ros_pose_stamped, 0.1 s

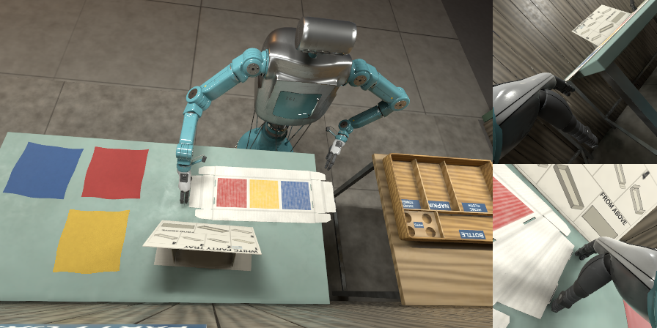R 525 -506 814, 1 -2 -100, 100 -6 1, 96, tips 15 -12 123, 21 106 124, 4 106 125. L 303 251 755, 49 -20 -85, -79 32 -53, 96, tips 15 12 123, 21 -106 124, 4 -106 125. Base. Camera 960 -376 2076, -42 11 -90, 0 99 13
right_pose: {position: {x: 0.5247, y: -0.5061, z: 0.8138}, orientation: {x: 0.728, y: 0.686, z: -0.006, w: 0.010}}
right_gripper: {position: 0.0960}
right_thumb: {thumb_x: 0.0154, thumb_y: -0.0120, thumb_z: 0.1230}
right_index: {index_x: 0.0210, index_y: 0.1059, index_z: 0.1241}
right_middle: {middle_x: 0.0036, middle_y: 0.1065, middle_z: 0.1255}
left_pose: {position: {x: 0.3031, y: 0.2511, z: 0.7545}, orientation: {x: -0.537, y: 0.798, z: -0.228, w: 0.153}}
left_gripper: {position: 0.0960}
left_thumb: {thumb_x: 0.0152, thumb_y: 0.0120, thumb_z: 0.1231}
left_index: {index_x: 0.0212, index_y: -0.1057, index_z: 0.1242}
left_middle: {middle_x: 0.0041, middle_y: -0.1062, middle_z: 0.1253}
base: {forward: 0.0000, left: 0.0000, turn_left: 0.000}

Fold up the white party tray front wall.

right_pose: {position: {x: 0.5247, y: -0.5017, z: 0.8116}, orientation: {x: 0.728, y: 0.685, z: -0.022, w: 0.028}}
right_thumb: {thumb_x: 0.0153, thumb_y: -0.0122, thumb_z: 0.1234}
right_index: {index_x: 0.0209, index_y: 0.1060, index_z: 0.1244}
right_middle: {middle_x: 0.0040, middle_y: 0.1072, middle_z: 0.1246}
left_pose: {position: {x: 0.3032, y: 0.2511, z: 0.7547}, orientation: {x: -0.537, y: 0.798, z: -0.228, w: 0.153}}
base: {forward: -0.0002, left: -0.0001, turn_left: 0.000}
